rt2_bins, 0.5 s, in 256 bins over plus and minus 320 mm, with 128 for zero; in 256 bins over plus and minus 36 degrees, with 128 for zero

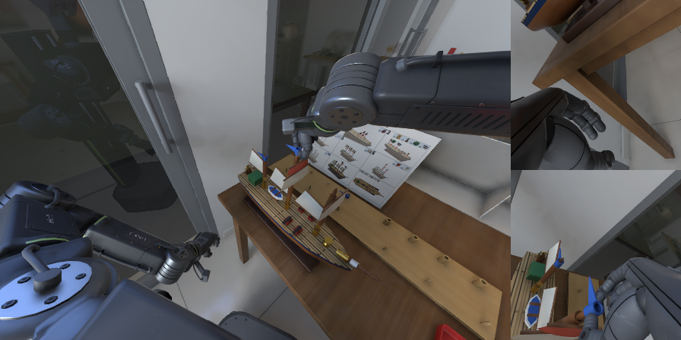R 473 48 1059, 2 -2 -100, 88 47 1, 4, tips 15 26 90, 16 48 92, 5 37 55, -9 35 48, -18 34 44. L 305 262 682, 9 0 -100, -100 0 -9, 21, tips 13 -23 105, 19 -57 105, 5 -56 105, -8 -34 55, -18 -32 50. Base. Camera 130 31 1316, 67 26 -69, 35 -94 0

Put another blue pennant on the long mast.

0 128 128 123 128 128 128 255 128 128 128 128 128 128 128 128 128 128 128 128 128 128 128 128 128 128 128 128 128 188 128 128 128 128 128 128 128 128 128 128 128 128 128 128 128 128 128 128
